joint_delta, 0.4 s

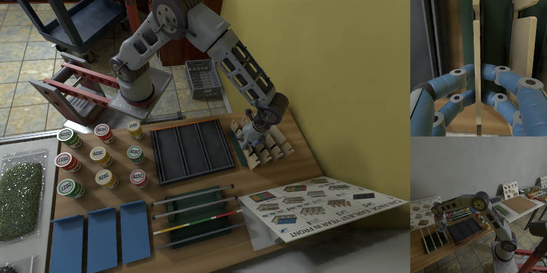R joints 12 33 85 0 62 -52, 920 -126 878, 0 0 -100, 77 64 0, 0, tips 18 -8 144, 18 7 143, -18 7 143, -18 -8 144. Torso joints 261. Base. Camera 791 -529 1561, -6 47 -88, 93 34 12

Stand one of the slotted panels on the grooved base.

R500491490500518500500t500520488i500471481m500470481r500530481 B500500500
